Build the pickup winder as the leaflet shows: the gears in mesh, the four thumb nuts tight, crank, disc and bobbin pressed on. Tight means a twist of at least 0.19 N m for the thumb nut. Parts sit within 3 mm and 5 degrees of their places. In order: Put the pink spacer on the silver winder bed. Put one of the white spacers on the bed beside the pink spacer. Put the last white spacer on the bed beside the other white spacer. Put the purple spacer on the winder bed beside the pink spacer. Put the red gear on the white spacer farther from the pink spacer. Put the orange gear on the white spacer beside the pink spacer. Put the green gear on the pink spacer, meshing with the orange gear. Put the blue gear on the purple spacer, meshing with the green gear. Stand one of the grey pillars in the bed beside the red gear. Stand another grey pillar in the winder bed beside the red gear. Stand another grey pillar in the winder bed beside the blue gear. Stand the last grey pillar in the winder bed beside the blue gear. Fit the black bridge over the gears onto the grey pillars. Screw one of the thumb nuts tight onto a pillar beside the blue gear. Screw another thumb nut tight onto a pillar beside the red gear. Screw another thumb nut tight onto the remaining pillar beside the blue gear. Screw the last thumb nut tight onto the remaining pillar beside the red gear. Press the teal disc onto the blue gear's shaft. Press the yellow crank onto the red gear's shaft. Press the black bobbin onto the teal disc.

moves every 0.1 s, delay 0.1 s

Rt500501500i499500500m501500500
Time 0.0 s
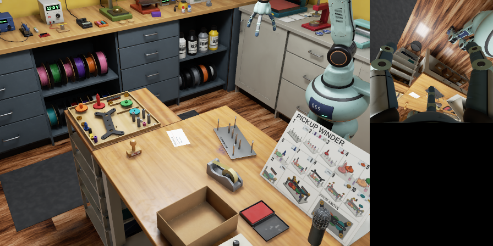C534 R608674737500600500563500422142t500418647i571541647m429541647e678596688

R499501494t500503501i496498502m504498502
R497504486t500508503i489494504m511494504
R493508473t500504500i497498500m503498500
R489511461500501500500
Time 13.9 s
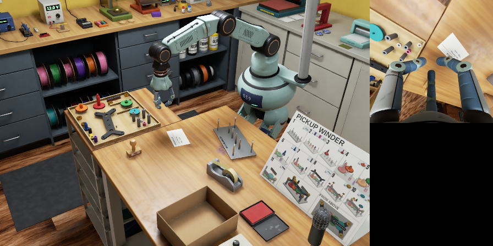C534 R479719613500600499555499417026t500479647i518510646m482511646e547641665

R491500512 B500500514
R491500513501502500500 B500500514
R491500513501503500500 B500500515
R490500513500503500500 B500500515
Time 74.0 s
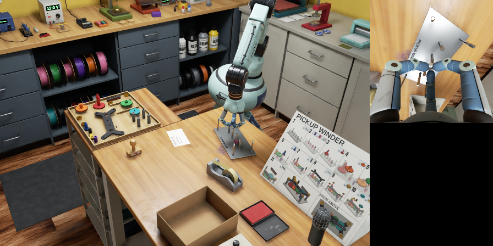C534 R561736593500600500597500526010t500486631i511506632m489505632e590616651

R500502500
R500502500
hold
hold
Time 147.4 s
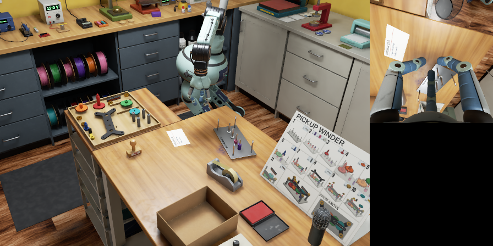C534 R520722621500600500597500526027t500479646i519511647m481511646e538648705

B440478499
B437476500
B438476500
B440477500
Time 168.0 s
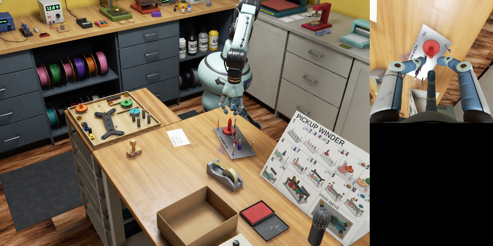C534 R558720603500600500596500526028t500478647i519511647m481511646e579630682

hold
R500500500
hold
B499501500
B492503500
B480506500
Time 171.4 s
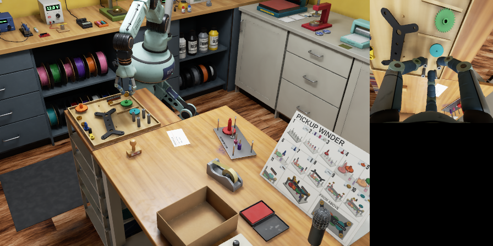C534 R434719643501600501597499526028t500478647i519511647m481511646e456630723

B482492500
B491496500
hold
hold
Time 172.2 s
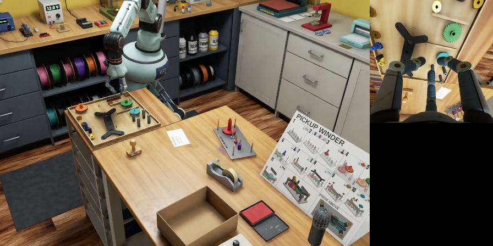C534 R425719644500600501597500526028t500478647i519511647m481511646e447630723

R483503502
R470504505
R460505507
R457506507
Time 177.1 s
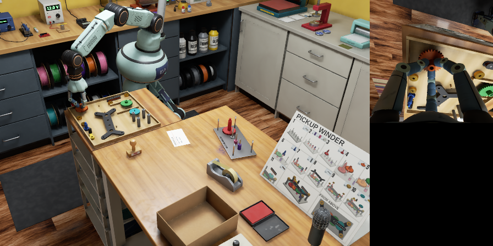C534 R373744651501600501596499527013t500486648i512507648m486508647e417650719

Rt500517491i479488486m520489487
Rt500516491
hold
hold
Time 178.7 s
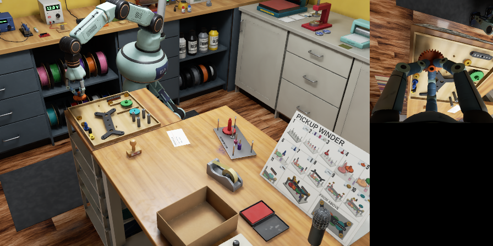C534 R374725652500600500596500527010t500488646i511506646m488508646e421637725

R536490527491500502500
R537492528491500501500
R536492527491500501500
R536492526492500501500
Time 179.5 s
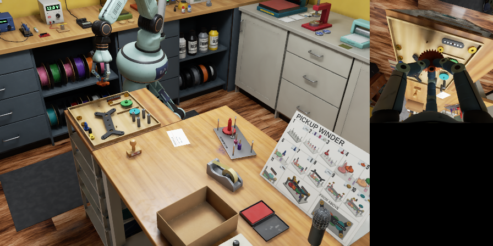C534 R403717672495596474596512525010t500488646i511506646m488508646e444607749

R526493520494500501500
R518496513496500500500
R509499506
hold
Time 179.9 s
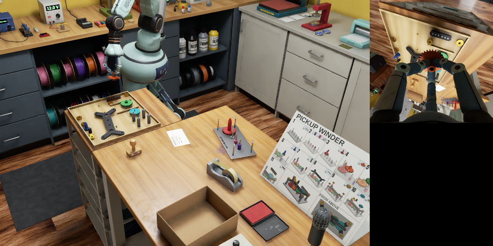C534 R414714681494593464596516523010t500488646i510506646m488508646e453600760

hold
hold
hold
B501501500
B505503500
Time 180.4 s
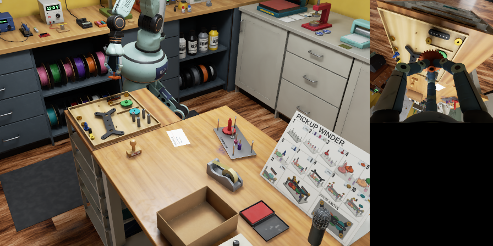C534 R415714681494593464596515523010t500488646i510506646m488508646e453600761

B513506500
B523510500
B532515500
B540519500
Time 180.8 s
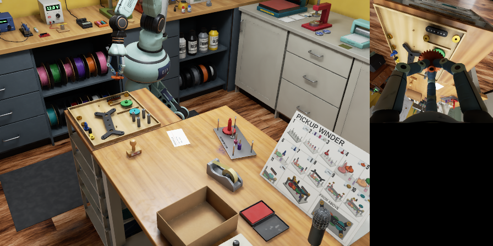C534 R422714681494593464596515523010t500488646i510506646m488508646e463600760

Ri478493487 B547522500
B553525501
B556527501
B559528500
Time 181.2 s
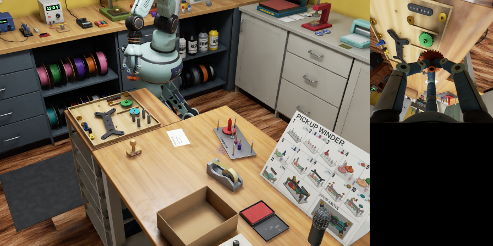C534 R442714680494593464596515523010t500488646i510507646m487507646e481600759

B561528500
B562529500
Rt500513493i480491487m520489487 B560529501
Rt500511494i484492490m518491489 B556527500
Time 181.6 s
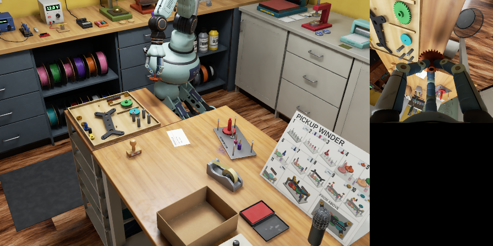C534 R472714678494593464596515523010t500488646i509508646m486506646e510600758

Rt500509496i487493493m516493492 B553525500
R500500500m517493491 B547522500
Ri487492492 B541519501
B533515500
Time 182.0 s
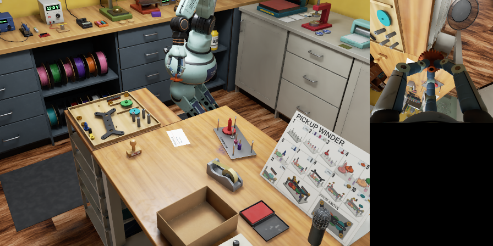C534 R498714677494593464596515523011t500488646i509508646m486507646e535600757

B524512500
B515507500
B507503500
B508498500
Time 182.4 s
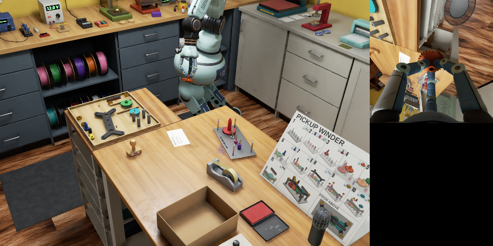C534 R511714677494593464596515524011t500488646i510507646m486507646e548600756

B518495500
B533491500
Rt499509495m517493490 B545489501
B554487501
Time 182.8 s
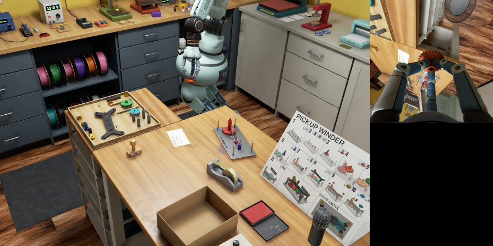C534 R515714672495593464596515524011t500488646i510507646m486507646e554600751

B559485501
B559484500
B557485500
B551487500
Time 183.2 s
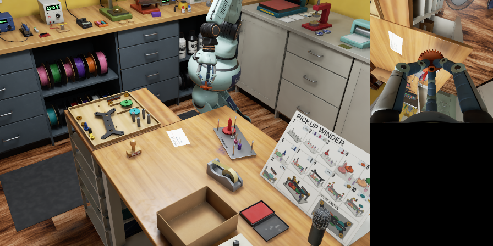C534 R535714654494593464596515524010t500488646i511506646m488508646e572600734

Rt499510495i484494491m517491490 B542490501
Rt499510495i483494491 B530492501
Rt499510495m517490490 B517496500
Rt499511495i482493490m518490489 B506497500
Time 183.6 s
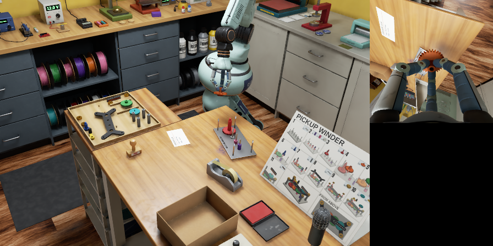C534 R550714641494593464596515524010t500488646i511506646m488508646e587600721

Rt499511494 B505494500
Rt499512494i481493489 B511487500
Rt499512494m519489488 B519480499
Rt499512494 B525474499
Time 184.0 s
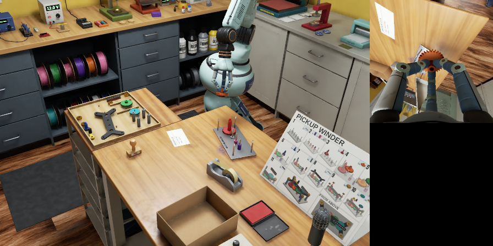C534 R550714638494593463596515524010t500488646i511506646m488508646e589600717

Rt499512494i480492488 B529470500
Rt499512494 B531467500
Rt499513493m520488487 B531467499
Rt499513493i479492487 B531467499
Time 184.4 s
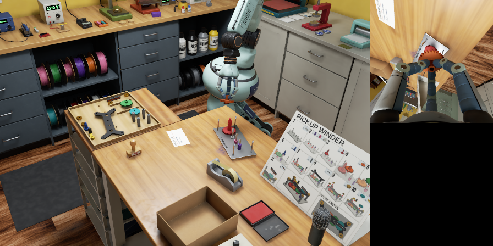C534 R555714621494593464596515524010t500488646i510506646m488508646e593600701

Rt499513493 B528470500
B524474500
B519480499
B513486499
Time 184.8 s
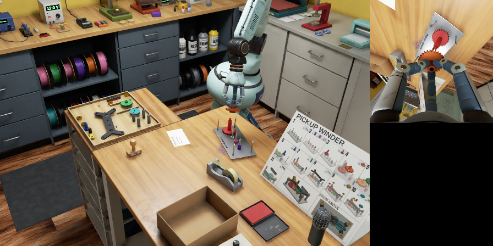C534 R560714603494593464596515524010t500488646i510506646m487508646e598600683

B506493500
hold
hold
hold
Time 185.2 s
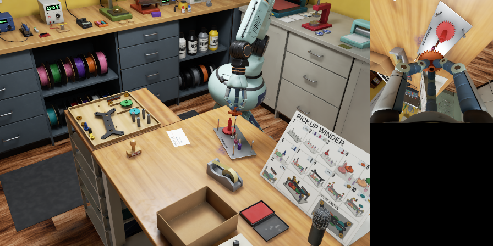C534 R561714598494593464596515524010t500488646i510506646m487508646e599600678

hold
hold
hold
R500501498503500499500
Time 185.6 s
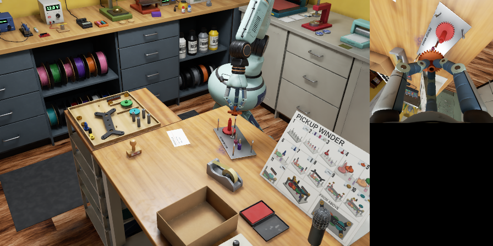C534 R561714598494593464596515524010t500488646i510506646m487508646e599600678

R500503496506501499500
R499506493510501498500
R499508492513501497500
R498508491514502497500
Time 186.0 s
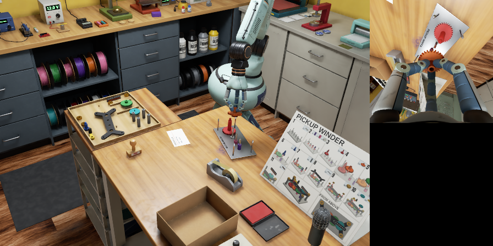C534 R561715597496596472596511524010t500488646i510506646m487508646e598602674

R498508491514502497500
R499508491514502497500
R499508491514502498500
R499509494509501499500
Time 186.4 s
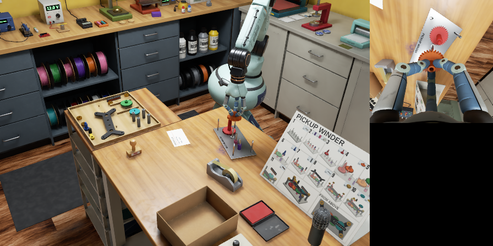C534 R561719594499600493597502523010t500488646i510506646m487508646e593609663

R499509498
R500508501
R500509501
R500509500
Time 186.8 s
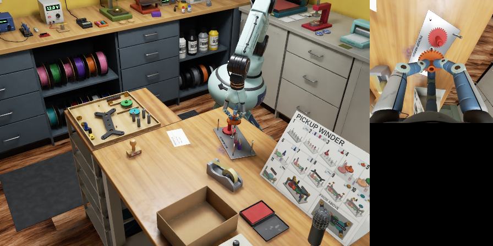C534 R560723593500600501598500522010t500488646i510506646m487508646e591613657

R500508500t499513493i480493488m521489486
R501505501t499513493
R501503501t499513494
R500502500t499512494
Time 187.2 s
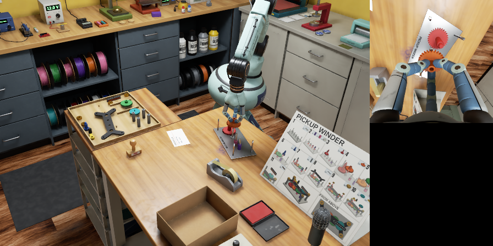C534 R560726593500600501598500522010t500488646i510507646m488508646e591614656

R500502499t499512494
Rt499512493
Rt499512493
Rt499512493
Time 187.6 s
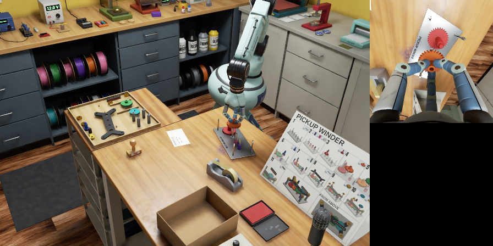C534 R560727593500600501598500522010t500488646i510507646m488508646e591614656

Rt499512494
Rt499512494
Rt499512494
Rt499512494
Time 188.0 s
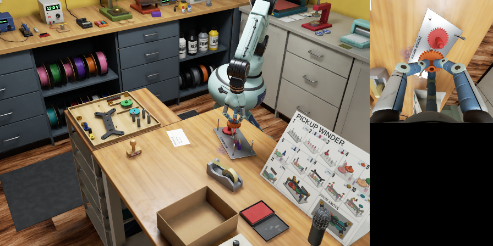C534 R560727593500600501598500522010t500488646i510507646m488508646e591614656

Rt499512494
Rt499512494
Rt499512493
Rt499512493
R499501500t499512493
Rt499512494
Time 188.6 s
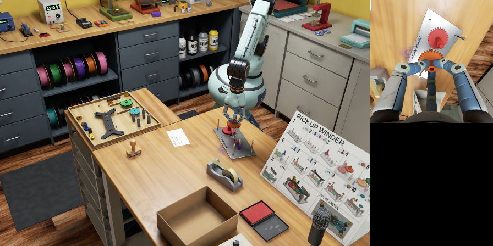C534 R560727593500600501598500522010t500488645i510507646m488508646e591614656

R499502501t499512494
R500502501501500499500t499512494
R500503501t499512494
Rt499512493i480494488
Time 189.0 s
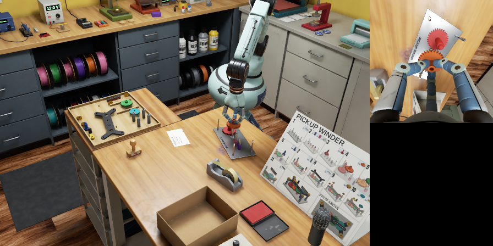C534 R560728593501600502598499522010t500488646i510507646m488508646e591615655

R500502500t499512493
R500503500t499512493
R500503500t499512494
R500503500t499512494i480493488
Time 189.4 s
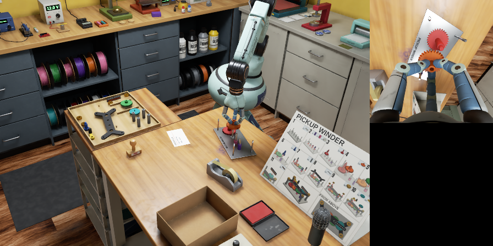C534 R560729593501600502598499522010t500488645i510507646m487508646e590615655

R500503500t499512494
R500503500t499512494
R500503499t499512494m521488486
R500503499t499512494
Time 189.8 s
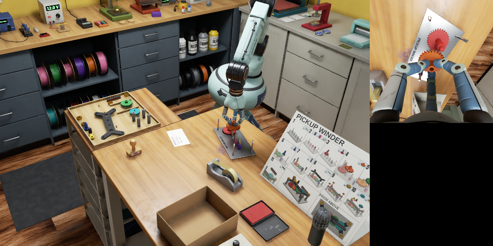C534 R560731593501600502598499522010t500488646i510507646m487508646e590616654

R500503500t499512494
R500503501t499512494
Rt498512494
Rt498512494
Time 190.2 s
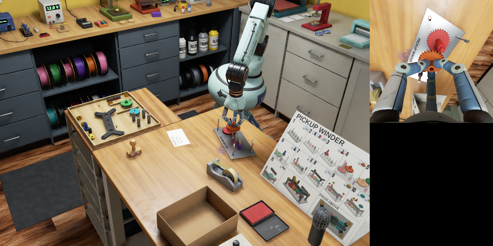C534 R560732593501600502598499522010t500488646i510507646m487508646e590616654

Rt498512494
Rt498512493
Rt498512493
Rt498512494
Rt498512494
R500502499t498512494
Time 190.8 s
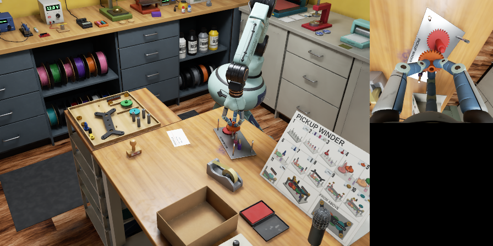C534 R560732593501600502598499522010t500488646i510507646m487508646e590616654

R500504499t498512494
R500506500t498512494
R500508500t498512494m521489486
R500509500t498512494
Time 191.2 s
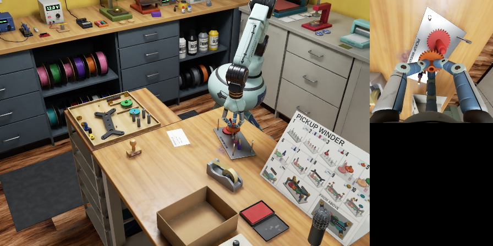C534 R560734593501600502598499522010t500488646i510507646m487508646e590617653

R500509500t498512494
R500509500t498512494
R500509500t498512494
R499506500t498512494
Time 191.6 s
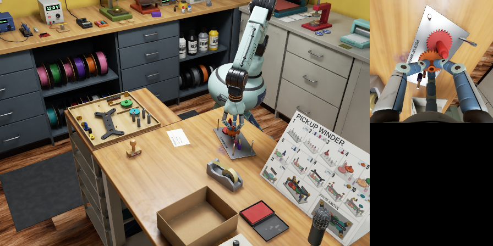C534 R560738593501600502598499522010t500488646i510507646m487508646e589618651

R499503500t498512494i480493489
Rt498511494
R500501500t498511494
R500502500t498511494i480493488
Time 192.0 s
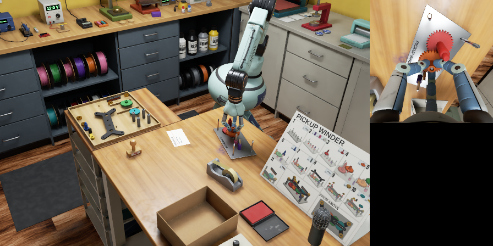C534 R560739593501600502598499522010t500488646i510507646m488508646e589619650

R500503500t498511494
Rt498511494
R500502500t498511494
Rt498511494
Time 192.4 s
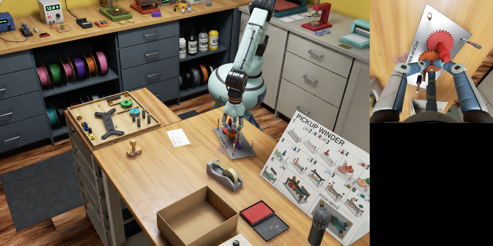C534 R560740593501600502598499522010t500488646i510507646m488508646e589620650

Rt498511494
Rt498511494
Rt498511494
Rt498511494
Rt498511494
Rt498511494
Rt498511494
R500501500t498511494
Rt498511494
R500502500t498511494
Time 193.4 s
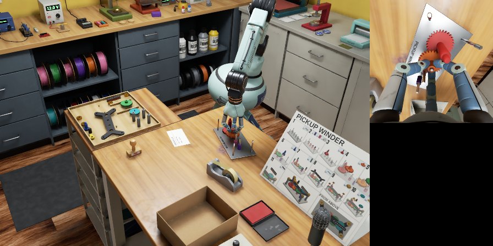C534 R560740593501600502598499522010t500488646i510507646m488508646e589620650

R500502500t498511494
R500502500t498511494
R500502500t498511495
Rt498511495
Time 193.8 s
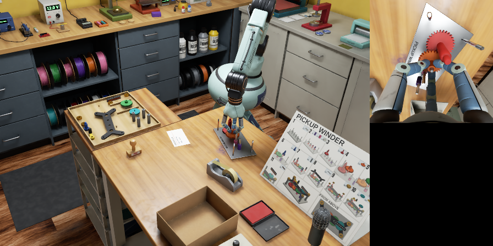C534 R560741593501600502598499522010t500488646i510507646m488508646e589620649

R500501500t498511494
Rt498511494
Rt498511494
Rt498511494
Rt498511494
Rt498511494
Rt499508496i485495492m517491490
Rt500503499i495498498m506497497
Rt500499500i501501500m499500500
Rt500497500i503502500m497501500
Rt500495500i504503500m496502500
Rt500492500i507504500m494503500
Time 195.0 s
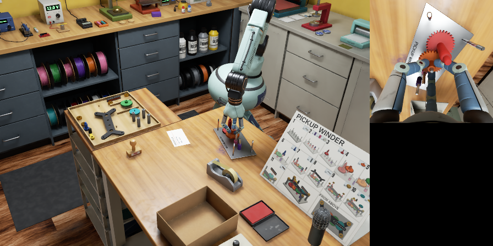C534 R560742593501600502598499522016t500485646i513509647m484509646e589620649

Ri506503500
Ri504501500m499501500
hold
hold
R500495500
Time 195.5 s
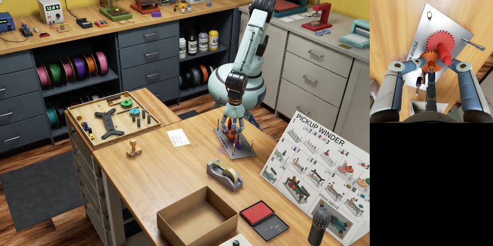C534 R560742593501600502598499522027t500479646i518511647m481511646e589620649

R500490500m500499501
R500487500
R500487500
R501484500
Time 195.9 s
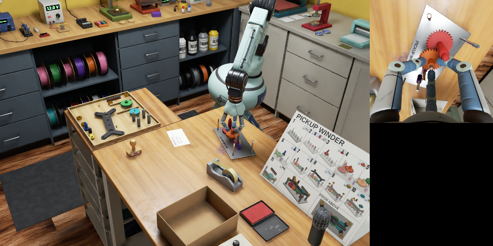C534 R560738593501600502598499522027t500478646i518511647m481511647e589619651

R501480500
R501477501
R500477501
R500482500501500500500
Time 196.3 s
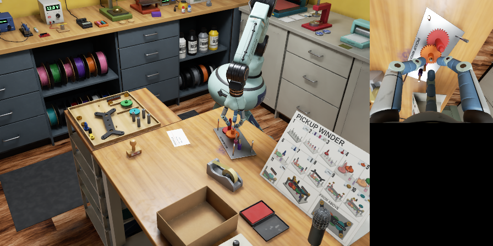C534 R560730593501600502598499522027t500478646i518511647m481510647e591615655

R500488499
R500494499
hold
hold
